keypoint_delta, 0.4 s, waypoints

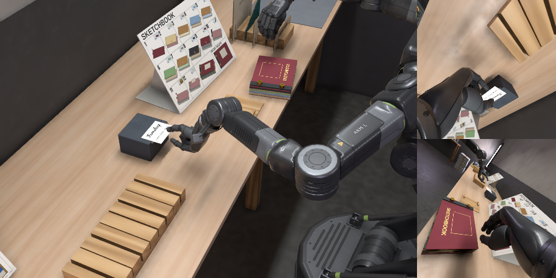R 234 887 1592, -21 94 -27, -58 -34 -74, 7, tips 15 35 125, 21 57 126, 4 56 125, -12 57 121, -28 59 109. L -106 898 1038, -82 24 52, -23 -97 9, 12, tips 15 -27 125, 15 -66 126, 6 -44 74, -10 -40 66, -22 -39 59. Base. Camera 1016, 0 66 75, 100 0 0

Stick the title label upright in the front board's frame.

R500500500497499496502502503t500503500i500499500m500500500r500500500l500501500 L495550504498454500488464503t500500500i500500500m500500500r500500501l500500500 B500500500
